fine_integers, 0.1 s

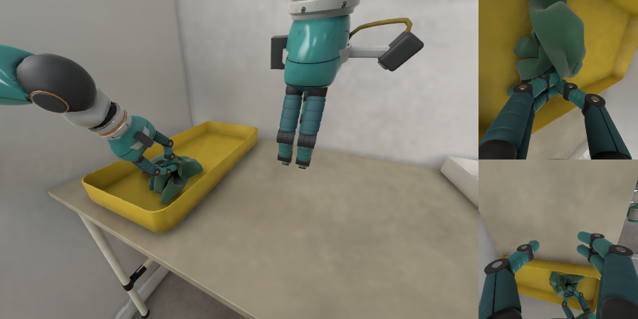R 445 61 188, 26 0 -97, -97 0 -26, 59, tips 0 -38 145, 12 37 146, -12 37 146. L 444 357 76, 58 0 -81, 81 0 58, 0, tips 0 6 146, 12 -4 147, -12 -5 147. Base. Head 26 29. Camera 190 40 287, 79 38 -48, 44 -90 0
44517,6052,18835,-20848,20781,-2716,5861,0,-3839,14533,1151,3727,14647,-1152,3735,14648,44390,35749,7562,18667,18597,6001,0,0,551,14611,1152,-364,14716,-1151,-479,14722,0,0,0,4514,4998

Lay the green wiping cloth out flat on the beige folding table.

44520,6047,18833,-20848,20781,-2713,5917,0,-3866,14535,1151,3750,14625,-1152,3820,14625,44429,35822,9281,19036,18948,5576,0,0,-1201,13679,1151,983,13997,-1152,908,14062,2,20,0,4514,4998
